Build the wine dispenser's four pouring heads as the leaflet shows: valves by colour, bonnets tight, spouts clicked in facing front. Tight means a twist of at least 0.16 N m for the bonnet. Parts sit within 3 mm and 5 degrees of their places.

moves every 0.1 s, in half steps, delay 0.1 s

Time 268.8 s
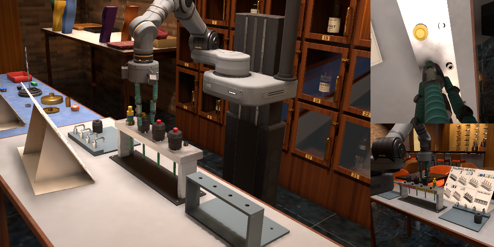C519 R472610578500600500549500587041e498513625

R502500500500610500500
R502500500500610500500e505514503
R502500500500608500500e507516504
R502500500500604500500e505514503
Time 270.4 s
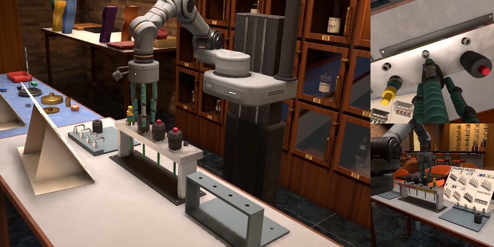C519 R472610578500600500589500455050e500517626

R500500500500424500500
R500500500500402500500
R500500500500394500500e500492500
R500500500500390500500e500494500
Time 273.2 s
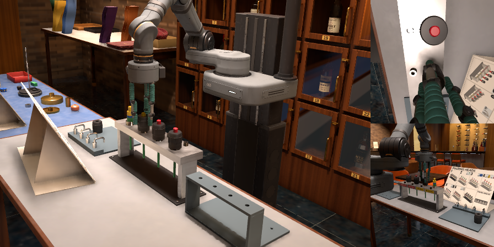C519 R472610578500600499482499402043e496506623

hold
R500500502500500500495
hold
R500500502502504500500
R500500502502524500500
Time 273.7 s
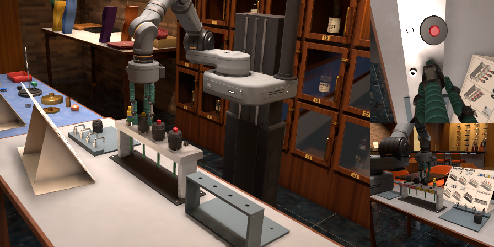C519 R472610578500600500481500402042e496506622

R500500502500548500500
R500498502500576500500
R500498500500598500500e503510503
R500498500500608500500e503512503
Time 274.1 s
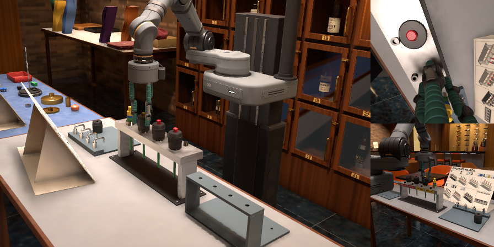C519 R472610578500600500441500419042e496506623

R502500500500610500500e502508501
R502500500500610500500e502506501
R502500500500608500500e503506503
R502500500498610500500e503506503
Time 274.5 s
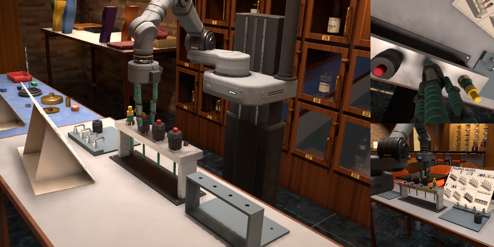C519 R472610578500600500400500500041e497509623

R502500500498610500500e503506503
R502500500498608500500e503508503
R502500500500610500500e503510503
R502500500500610500500e503508503
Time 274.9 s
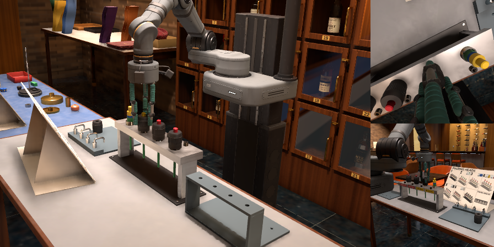C519 R472610578500600500425500567041e497510624

R502500500498608500500e505508505
R502500500498610500500e505508505
R502498500500610500500e503508503
R502498500500610500500e506508507
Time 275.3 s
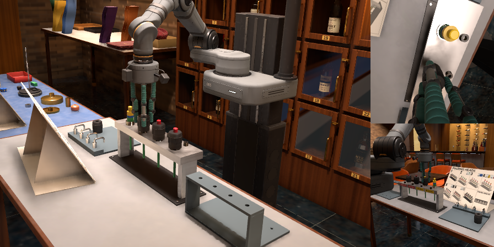C519 R472610578500600500510500600041e498512624

R502498500498608500500
R502498500500608500500
R502498500500610500500
R502498500500610500500
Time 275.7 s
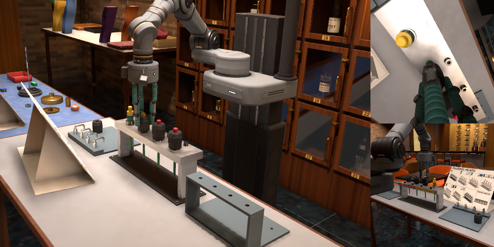C519 R472610578500600500573500568041e498514625

R502498500500608500500e505514503
R502498500500608500500e507516504
R502498500500606500500
R500498500500586500500
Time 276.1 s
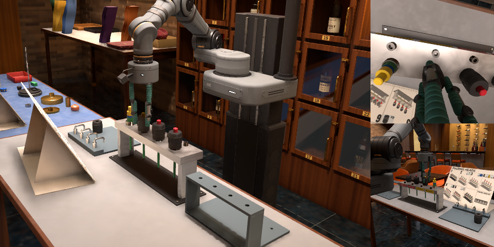C519 R472610578500600500600500492041e499516626

R500498500500562500500
R500498500500534500500
hold
hold
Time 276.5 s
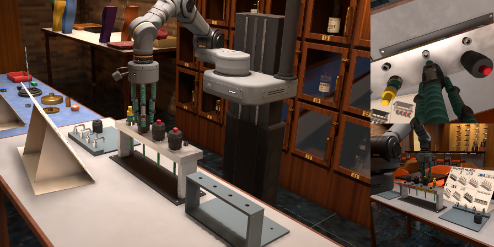C519 R472611578500600500589500454041e500517626

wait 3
R502496500
hold
hold
R502496500500500500515
R502496500500500500509
hold
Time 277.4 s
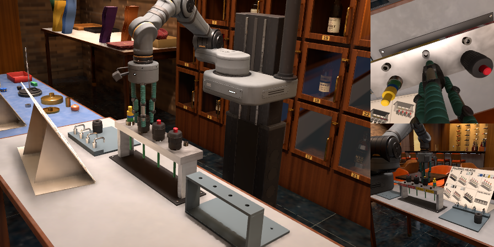C519 R472611578500600500589500454041e500517626

hold
hold
hold
R500500500500488500500
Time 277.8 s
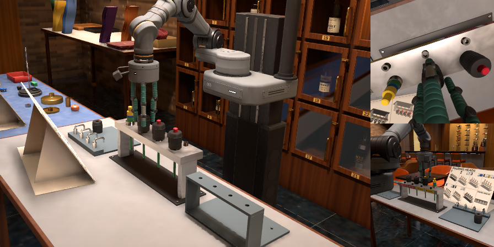C519 R472610578500600500589500454050e500517626

R500500500500466500500
R500500500500438500500
R498500500500410500500
R498500500500396500500e496494499
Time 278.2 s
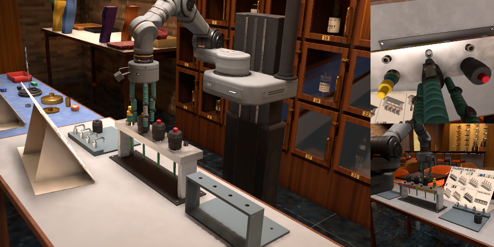C519 R472610578500600500598500479050e500516626

R500500500500392500500e498496499
R502500501500390500500
R500500500500390500500
R498500500500392500500
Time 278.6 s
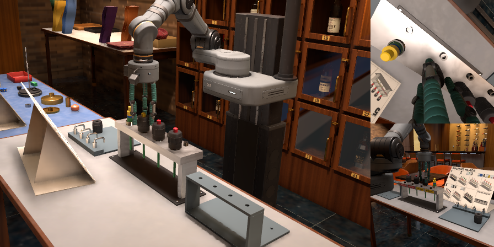C519 R472610578500600500576500565050e498514625

R500500500500392500500
R500500500500390500500
R500500500500390500500e498496499
R500500500500392500500e500498500
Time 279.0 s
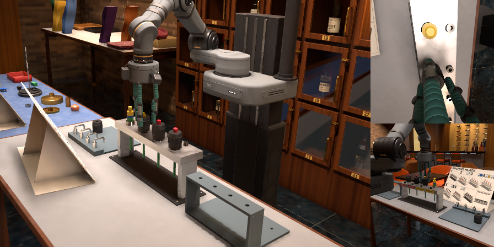C519 R472610578500600500514500599050e498511625

R502500500500392500500e500494498
R502498500500392500500e497490497
R500502500500392500500e498492499
R498500500500392500500e498494499
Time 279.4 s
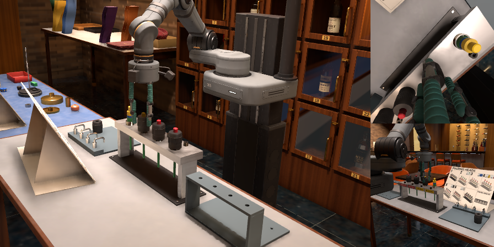C519 R472610578500600500436500577050e497510624

R500500500500390500500
R500500500500390500500
R500500498500392502500
R500500500500392502500
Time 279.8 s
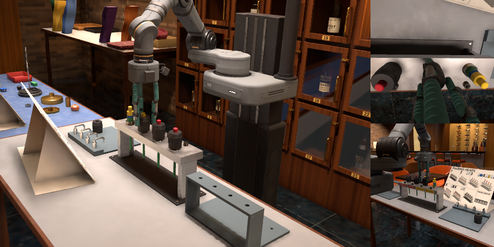C519 R472610578500600499400500504050e497508624

R500500500502390500500
R500502500502392500500e497500495
R500502498500392500500e500502500
R500498500500404500500
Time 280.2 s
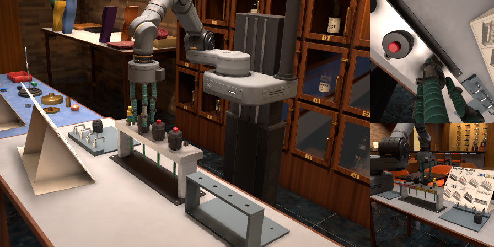C519 R472610578500600500430500429050e496507623

R500498502500426500500
R498502500500454500486
R498502500500480500500
R500500500
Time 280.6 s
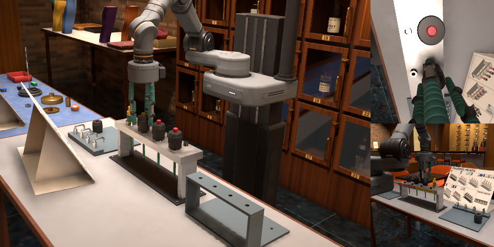C519 R472610578500600500479500402050e496506623

hold
hold
hold
hold
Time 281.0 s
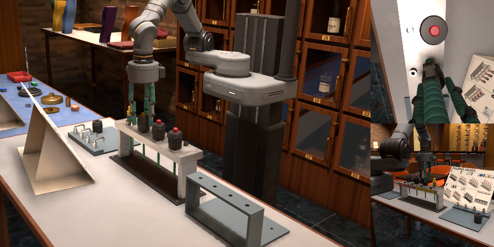C519 R472610578500600500482500402049e496506622

hold
hold
hold
R500500500500500500495
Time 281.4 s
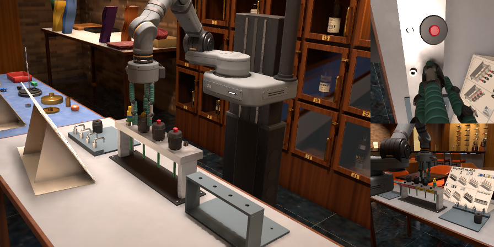C519 R472610578500600500482500402040e496506622

hold
R500500500500512500500
R500500500500534500500
R500500500500562500500
R500500500500588500500
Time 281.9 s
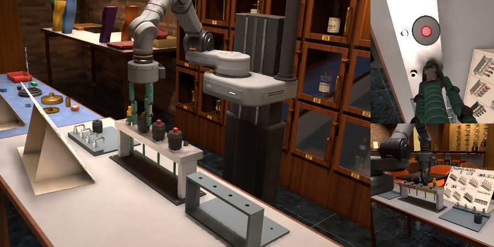C519 R472610578500600500457500410040e496506623

R500500500500604500500e503508503
R502500500500608500500e505512503
R502500500500610500500e505510505
R502500500500610500500
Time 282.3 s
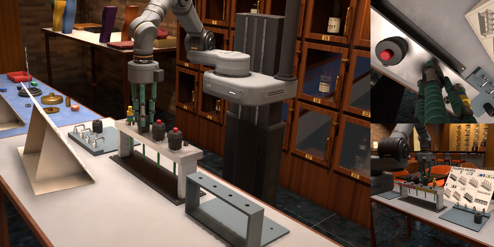C519 R472610578500600500409500459040e496508623

R502498500500610500500
R502498500500610500500
R502498500500608500500
R502498500500608500500
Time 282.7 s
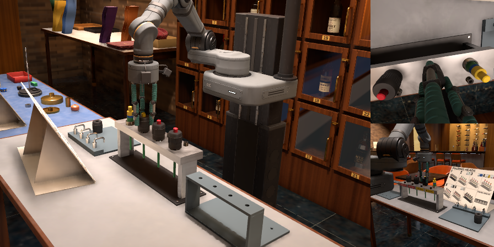C519 R472610578500600500413500550040e497509624

R502498500500610500500e505512505
R502498500500610500500
R502498500500608500500
R502498500500608500500
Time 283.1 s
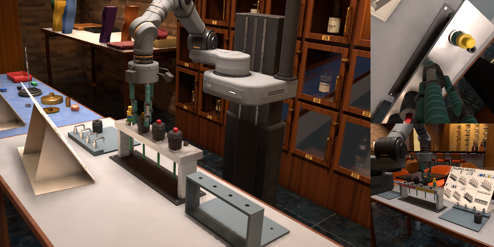C519 R472610578500600500469500595040e498511624

R502498500500608500500
R502498500500610500500e505512505
R502498500500612500500e506514507
R502498500498610500500e505512505
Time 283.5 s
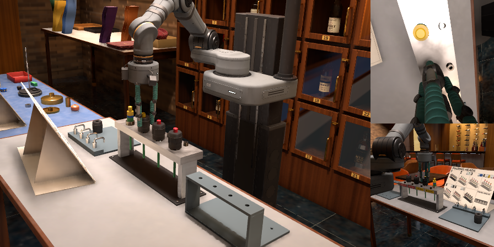C519 R472611578500600501557500582041e498514625

R502498500498610500500
R502500500500616500500
R502500500501616498500
R502500500500616498500
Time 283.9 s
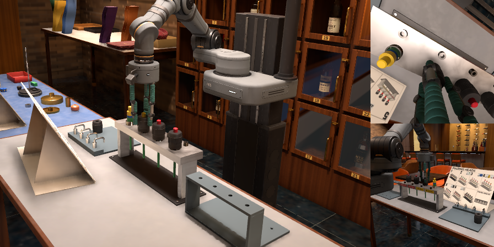C519 R472610578499600500597501525043e499515625

R502500500498602499493
R502500500500578500504e505514503
R502500500500554500500
R502500500500526500500
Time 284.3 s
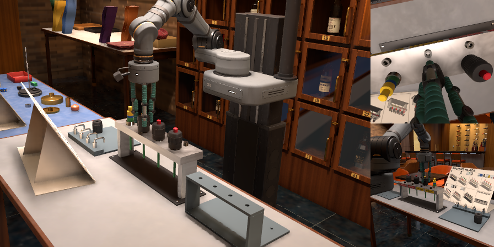C519 R472610578500600500592501460041e500517626

hold
hold
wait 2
R502500500500502498514
R502500500500502498512
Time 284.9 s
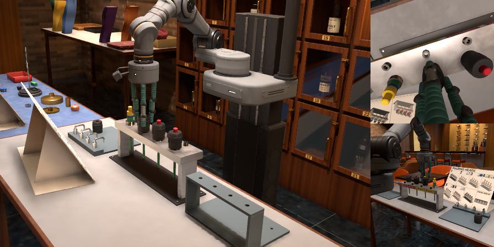C519 R472610578500600500589500455040e500518626

hold
hold
hold
hold
